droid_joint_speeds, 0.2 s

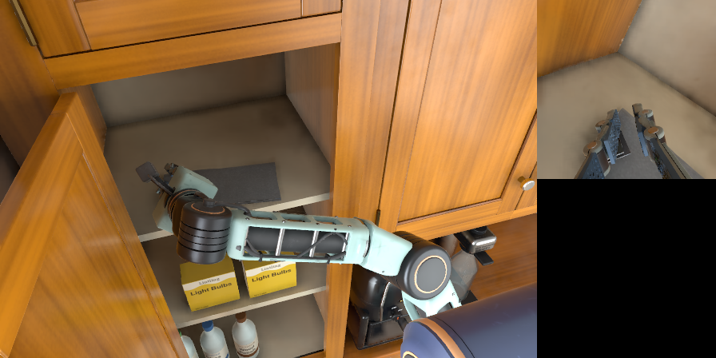R joints -28 27 74 58 -95 85 -159, 450 481 1597, 92 21 -34, 39 -65 65, 22. Torso joints 445. Camera -175 399 2070, 76 -14 -64, -24 -97 -7

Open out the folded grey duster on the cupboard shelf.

[0.03, -0.01, 0.02, -0.01, 0.00, -0.09, -0.01, 0.84, 0.000]
